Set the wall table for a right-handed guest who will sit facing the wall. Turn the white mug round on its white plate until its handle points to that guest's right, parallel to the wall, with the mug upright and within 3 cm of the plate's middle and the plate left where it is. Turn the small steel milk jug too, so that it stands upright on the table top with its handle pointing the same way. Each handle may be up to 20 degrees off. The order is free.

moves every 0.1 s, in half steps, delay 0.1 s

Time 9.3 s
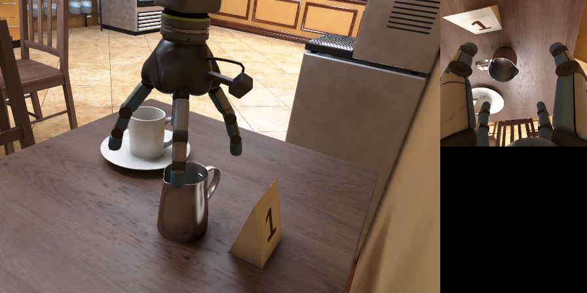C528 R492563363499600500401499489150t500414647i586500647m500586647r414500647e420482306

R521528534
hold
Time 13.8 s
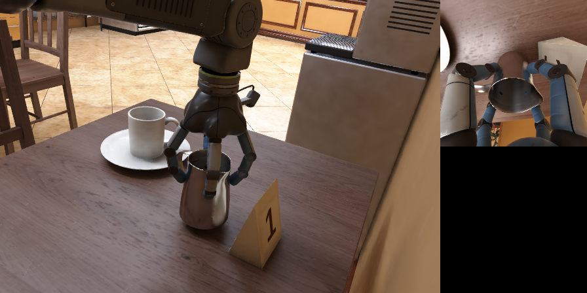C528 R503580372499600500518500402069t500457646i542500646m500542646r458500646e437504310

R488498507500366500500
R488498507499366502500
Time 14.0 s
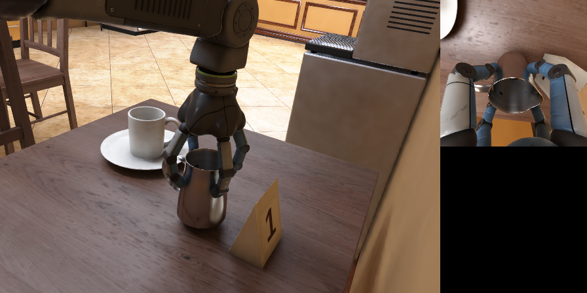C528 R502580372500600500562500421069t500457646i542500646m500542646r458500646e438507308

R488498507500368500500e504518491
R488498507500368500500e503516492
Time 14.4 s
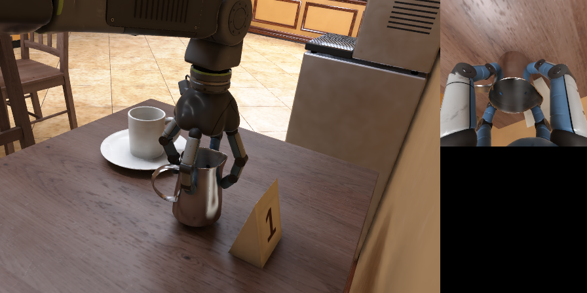C528 R500580373500600500597500477069t500457646i542500646m500542646r458500646e438509307

R493500503500400500500i468501488m501468488e497492501
R493500503500420500500
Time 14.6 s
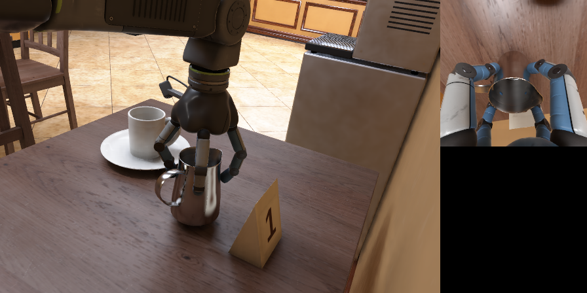C528 R500580374500600500599500511069t500457646i542500646m500542646r458500646e438509307

R496498502500444500500
hold
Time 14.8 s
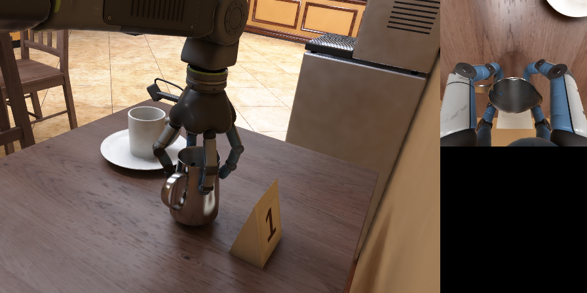C528 R499580374500600500594500533069t500457646i542500646m500542646r458500646e438509307

R500498500500488500500
hold
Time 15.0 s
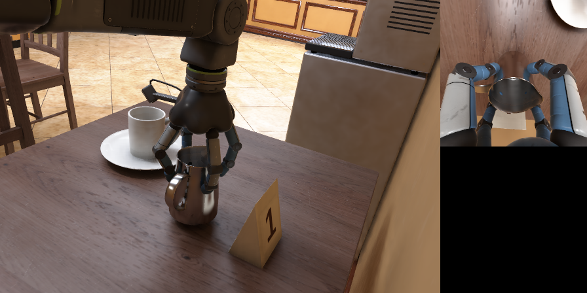C528 R499580374500600500591500541069t500457646i542500646m500542646r458500646e438510306

hold
hold
R500510500
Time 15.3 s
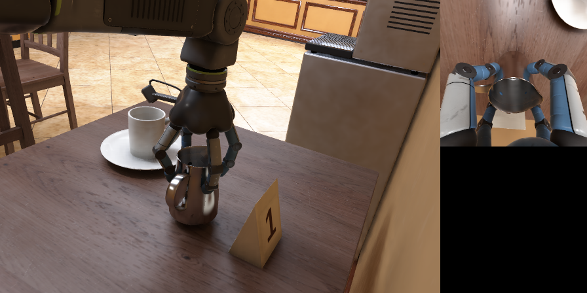C528 R499580374500600500591500541069t500457646i542500646m500542646r458500646e438510306

R500520500
R500526500
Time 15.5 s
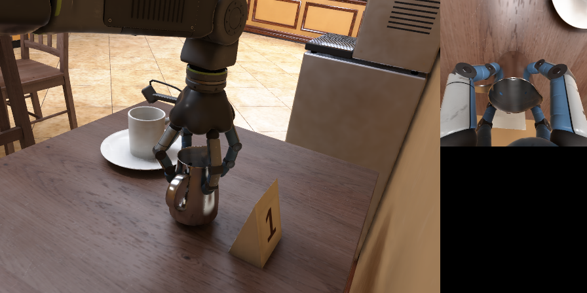C528 R499581374500600500591500541069t500457646i542500646m500542646r458500646e438510306

R500520500
R499512502
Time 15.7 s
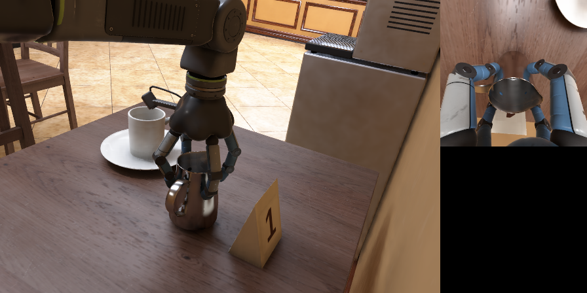C528 R499583374500600500591500541069t500457646i542500646m500542646r458500646e438511306

hold
hold
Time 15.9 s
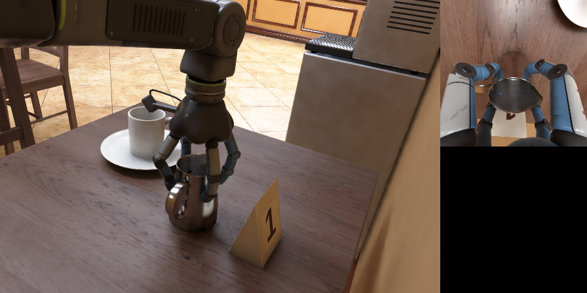C528 R499584374500600500591500541069t500457646i542500646m500542646r458500646e439511306

R500500500
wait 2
R500502500t500511498i483501496m501483496r517500496
Rt500499500i499500500m500499500r501500500
R500504500i501500500m500501500r499500500
R500500500t500499500i501500500m500501500r499500500
R500482500t500499500i501500500m500502500r499500500
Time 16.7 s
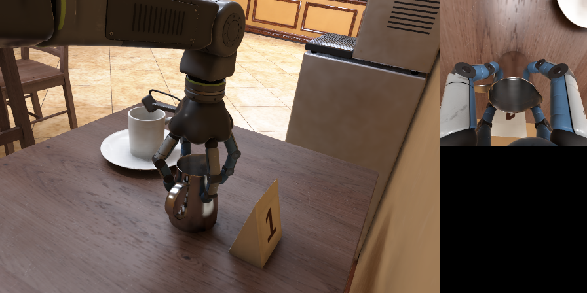C528 R499584374500600500591500541073t500455646i544500647m500544647r456500647e439511306

R500456500t500498500i502500500m500502500r498500500
R500424500t500491500i510500500m500509500r491500500
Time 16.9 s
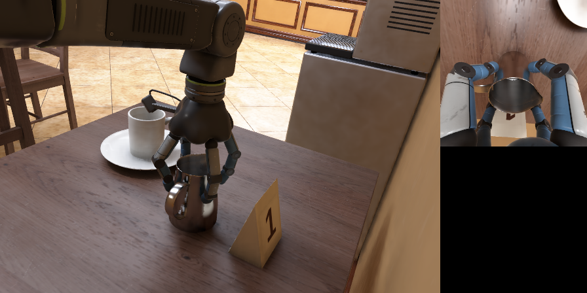C528 R499584374500600500591500541074t500454646i545500647m500544647r455500647e439511306

R495404507500504500500t500487500i514500500m500514500r486500500
R480410537500522500500t500483500i517500500m500517500r483500500
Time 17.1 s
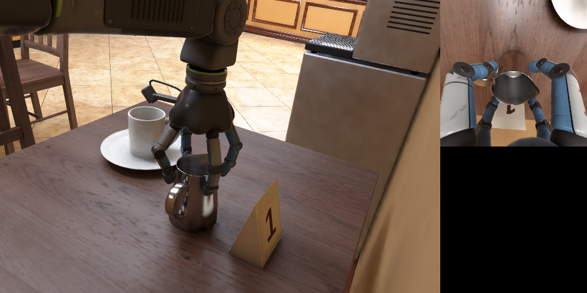C528 R499576374500600500591500541084t500449647i550500647m500549647r451500647e437508307

R460430572500544500500t500483500i518500500m500518500r482500500e495452543
R441464605500560500500t500483500i518500500m500518500r482500500
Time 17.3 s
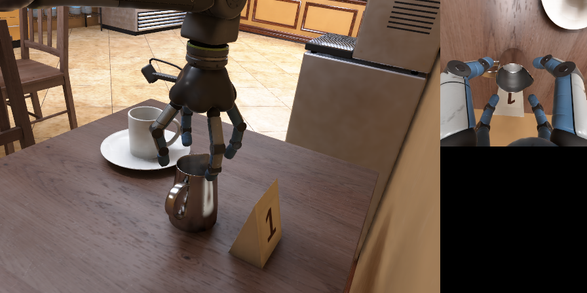C528 R497568377500600500594500535105t500438647i560500647m500560647r440500647e437504309

R430492620500568500500t500483500i518500500m500518500r482500500
R426508626500568500500t500486500i517500499m500518499r483500499
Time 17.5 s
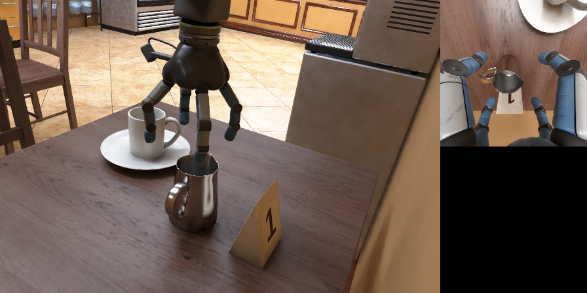C528 R494566383500600500597500523122t500430647i569500647m500568647r431500647e437502312

R426514629500568500500t500492500
R426514629500568500500t500495500e506484584
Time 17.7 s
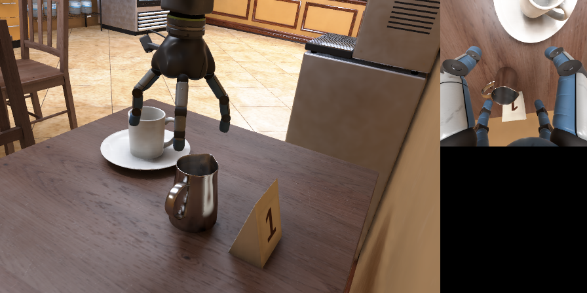C528 R488566394500600500600500503145t500419647i580500647m500580647r420500647e437500317

R428514627500568500500t500496500r498500500e502484589
R432512618500564500500t500498500e499486587
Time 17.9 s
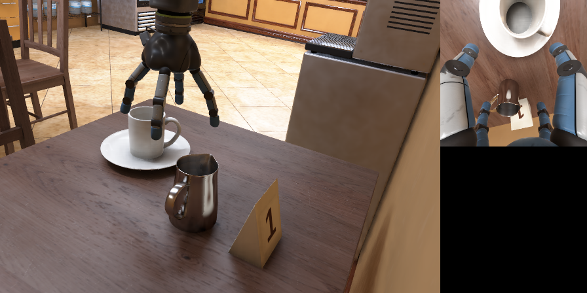C528 R480568407500600499598500478150t500415647i586500646m500586646r414500646e438498328

R441512605502556501500
R455510580503544499500t500501500
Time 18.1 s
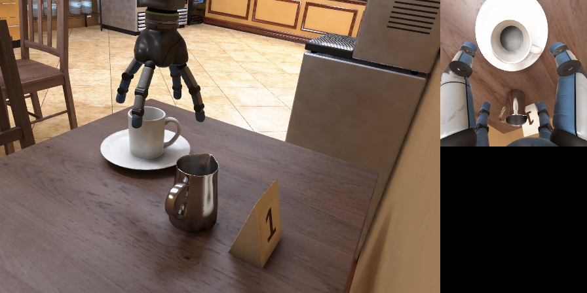C528 R475568415500600499594500465150t500413647i586500646m500586646r414500646e438498332

R466506557503532499500
R481502531
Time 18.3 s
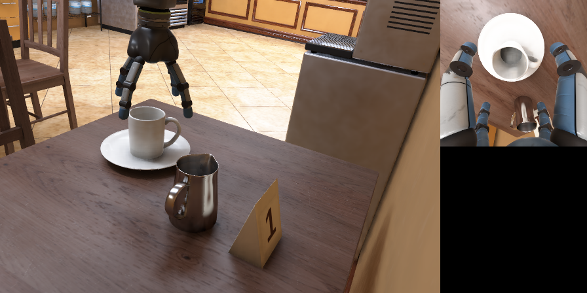C528 R470570424500600500586500449150t500414647i586500646m500586646r414500646e438497340

R491500516500508500500
hold
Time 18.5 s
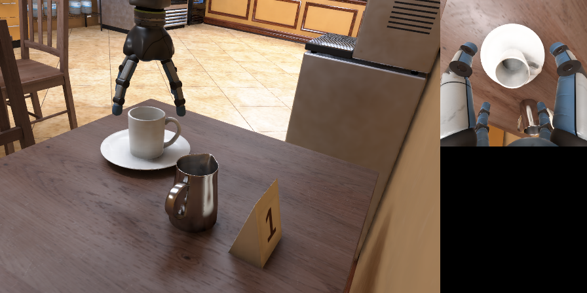C528 R469570426500600500584500445150t500414647i586500646m500586646r414500646e438497341

hold
hold
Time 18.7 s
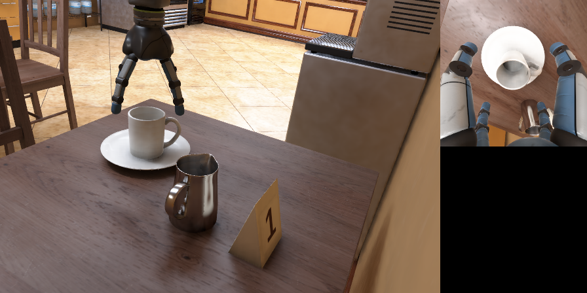C528 R469570427500600500583500444150t500414647i586500646m500586646r414500646e438497341

R498520499
R499542497
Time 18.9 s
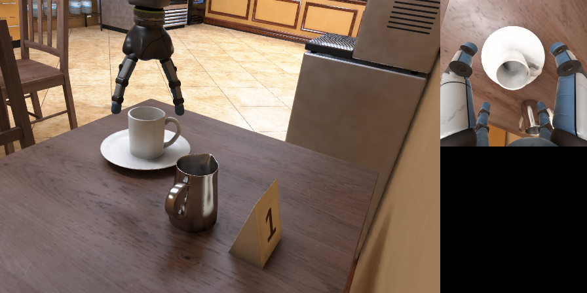C528 R469570427500600500583500444150t500414647i586500646m500586646r414500646e438498341

R499570497
R499582497
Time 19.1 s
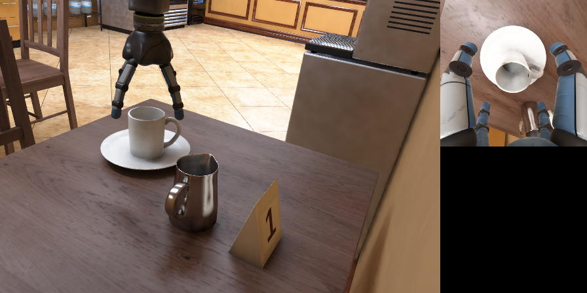C528 R469574427500600500583500444150t500414647i586500646m500586646r414500646e438498341

R498576499e512524501
R498556499
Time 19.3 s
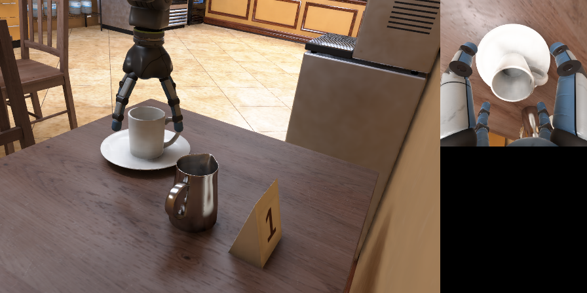C528 R469581427500600500583500444150t500414647i586500646m500586646r414500646e440501341

R498530499
hold
